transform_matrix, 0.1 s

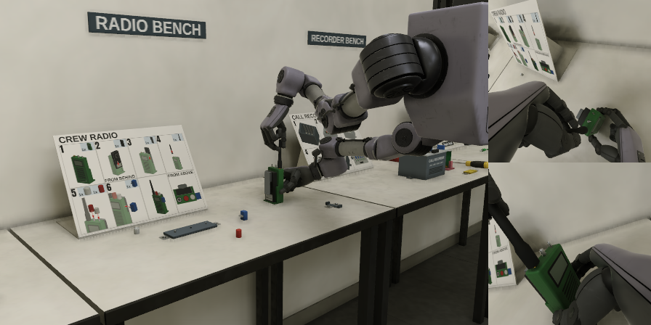R 678 104 844, -14 85 -50, 99 17 1, 54, tips 15 13 124, 24 82 126, 5 81 125, -12 43 55, -28 40 51. L 659 104 995, -10 -33 -94, -23 -91 34, 6, tips 15 -34 124, 21 -55 126, 5 -54 125, -11 -40 66, -27 -37 59. Base. Camera -640 875 1229, 88 -43 -19, -44 -90 -1
right matrix: -0.095 0.985 -0.142 0.678 0.492 0.171 0.854 0.104 0.865 0.012 -0.501 0.844; gripper: 0.054; thumb: 0.015 0.013 0.124; index: 0.024 0.082 0.126; middle: 0.005 0.081 0.125; ring: -0.012 0.043 0.055; little: -0.028 0.040 0.051
left matrix: 0.968 -0.233 -0.098 0.659 -0.253 -0.910 -0.330 0.104 -0.012 0.344 -0.939 0.995; gripper: 0.006; thumb: 0.015 -0.034 0.124; index: 0.021 -0.055 0.126; middle: 0.005 -0.054 0.125; ring: -0.011 -0.040 0.066; little: -0.027 -0.037 0.059
base: 0.000 0.000 0.000

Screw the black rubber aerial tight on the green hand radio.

right matrix: -0.096 0.985 -0.142 0.677 0.493 0.171 0.853 0.104 0.865 0.012 -0.502 0.843; gripper: 0.039; thumb: 0.017 0.047 0.116; index: 0.026 0.066 0.124; middle: 0.003 0.063 0.120
left matrix: 0.716 -0.655 -0.241 0.659 -0.698 -0.673 -0.245 0.103 -0.002 0.343 -0.939 0.994; gripper: 0.000; thumb: 0.016 -0.041 0.122; index: 0.021 -0.053 0.125; middle: 0.005 -0.052 0.124; ring: -0.012 -0.040 0.065; little: -0.027 -0.037 0.060
